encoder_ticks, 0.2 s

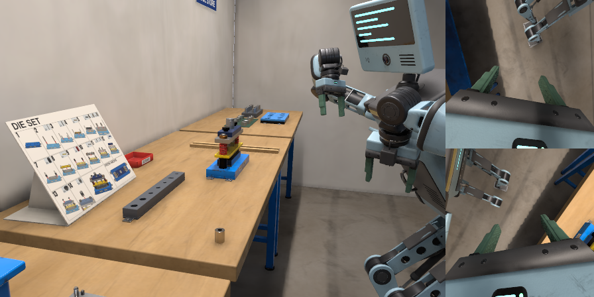R joints 143 50 -67 125 -51 94 -38, 343 -149 242, -7 31 -95, 84 53 11, 84. L joints 69 90 -11 133 -55 97 -76, 311 329 136, -12 -32 -94, -82 56 -8, 84. Torso joints 289. Base. Camera 683 1224 420, 4 -97 -23, -100 -5 2
3673,2614,1286,3465,1468,3120,1614,84,2828,3075,1918,3562,1418,3154,1184,84,289,0,0,2048

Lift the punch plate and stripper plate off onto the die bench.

3672,2654,1286,3468,1473,3119,1637,84,2931,2947,1867,3556,1384,3215,1334,84,288,0,0,2048
